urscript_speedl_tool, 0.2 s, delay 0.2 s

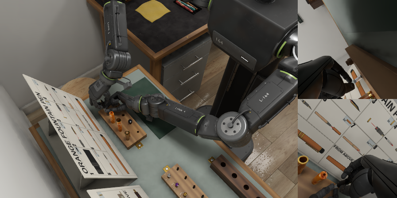R -169 818 561, 5 100 7, -87 7 -49, 10, tips 11 27 104, 21 50 105, 5 48 103, -9 36 47, -18 35 43. L -158 863 567, -89 24 -40, 41 -1 -91, 0, tips 13 -33 104, 14 -47 105, 6 -37 57, -9 -34 51, -18 -34 46. Base. Camera 917, 0 81 58, 100 0 0

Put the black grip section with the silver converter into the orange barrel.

speedl(in_tool([-0.001, 0.001, 0.007, -0.01, 0.01, -1.63]), a=5) # right
rq_move(183) # right
set_thumb([0.000, 0.000, 0.000]) # right
set_index([-0.005, 0.002, 0.005]) # right
set_middle([0.000, 0.000, 0.000]) # right
set_ring([0.000, 0.005, -0.004]) # right
set_little([0.004, -0.002, 0.011]) # right
speedl(in_tool([0.000, 0.000, 0.000, 0.00, 0.00, 0.00]), a=5) # left
rq_move(255) # left
set_thumb([0.000, -0.023, -0.008]) # left
set_index([0.000, 0.023, -0.009]) # left
set_middle([0.000, 0.000, -0.007]) # left
set_ring([0.000, 0.000, 0.000]) # left
set_little([-0.001, 0.000, -0.007]) # left
set_base([0.000, 0.000, 0.00])
